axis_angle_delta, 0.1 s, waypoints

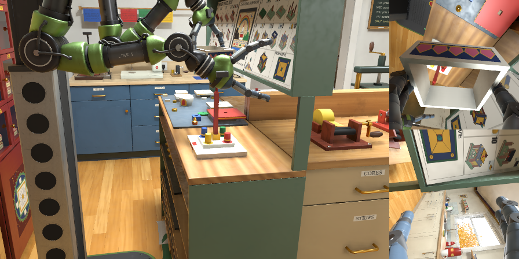R 507 -296 1162, 98 -17 5, -5 1 100, 126, tips 0 -75 146, 12 74 147, -12 74 147. L 447 118 1193, 12 -29 -95, 93 37 1, 120, tips 0 68 146, 12 -70 147, -12 -69 147. Base. Camera 158 -1148 1277, 18 94 -30, 98 -18 1

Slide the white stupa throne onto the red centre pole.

right position: 0.0 0.0 0.0; rotation: 0.68 0.08 0.73 0.5; thumb: 0.0 0.0 0.0; index: 0.0 0.0 0.0; middle: 0.0 0.0 0.0
left position: -0.3 -6.5 3.0; rotation: -0.06 0.01 -1.00 12.5; gripper: 10.5; thumb: 0.0 -3.8 0.3; index: 0.0 3.4 0.4; middle: 0.0 3.3 0.4
base: 0.0 0.0 0.0
